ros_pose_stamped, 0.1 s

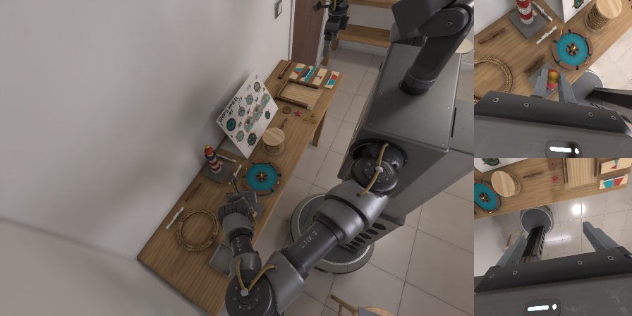R 340 -349 503, 0 0 -100, 0 -100 0, 110. L 437 313 248, 33 -47 -82, -82 -57 0, 20. Base. Camera 166 597 1118, 36 -41 -84, -87 -48 -14
right_pose: {position: {x: 0.3399, y: -0.3489, z: 0.5032}, orientation: {x: -1.000, y: 0.000, z: 0.001, w: 0.001}}
right_gripper: {position: 0.1100}
left_pose: {position: {x: 0.4368, y: 0.3128, z: 0.2482}, orientation: {x: 0.844, y: -0.443, z: 0.269, w: 0.140}}
left_gripper: {position: 0.0205}
base: {forward: 0.0000, left: 0.0000, turn_left: 0.000}

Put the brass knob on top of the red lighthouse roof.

right_pose: {position: {x: 0.3395, y: -0.3478, z: 0.5037}, orientation: {x: -1.000, y: 0.000, z: 0.000, w: 0.000}}
left_pose: {position: {x: 0.4354, y: 0.3166, z: 0.2452}, orientation: {x: 0.845, y: -0.443, z: 0.263, w: 0.139}}
left_gripper: {position: 0.0103}
base: {forward: 0.0001, left: 0.0000, turn_left: 0.000}
